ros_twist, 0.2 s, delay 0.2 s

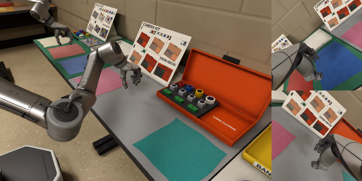R 707 -248 88, 0 -1 -100, 100 10 0, 40, tips 14 23 134, 25 79 135, 6 79 136, -10 43 71. L 549 338 153, 0 0 -100, -100 -4 0, 48, tips 13 -18 134, 26 -81 136, 6 -82 135, -11 -43 71. Base. Camera 306 -941 585, 44 70 -56, 85 -53 0

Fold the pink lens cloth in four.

right_twist: {linear: {x: -0.052, y: 0.122, z: -0.017}, angular: {x: 0.00, y: 0.00, z: 0.00}}
right_gripper: {position: 0.039}
right_thumb: {thumb_x: 0.000, thumb_y: 0.000, thumb_z: 0.000}
right_index: {index_x: 0.000, index_y: 0.000, index_z: 0.000}
right_middle: {middle_x: 0.000, middle_y: 0.000, middle_z: 0.000}
right_ring: {ring_x: 0.000, ring_y: 0.000, ring_z: 0.000}
left_twist: {linear: {x: 0.074, y: -0.189, z: -0.038}, angular: {x: -0.01, y: 0.02, z: 0.07}}
left_gripper: {position: 0.040}
left_thumb: {thumb_x: -0.002, thumb_y: 0.050, thumb_z: 0.009}
left_index: {index_x: 0.005, index_y: -0.041, index_z: 0.005}
left_middle: {middle_x: 0.000, middle_y: -0.032, middle_z: 0.010}
left_ring: {ring_x: 0.000, ring_y: 0.003, ring_z: 0.016}
cmd_vel: {linear: {x: 0.000, y: 0.000}, angular: {z: 0.00}}
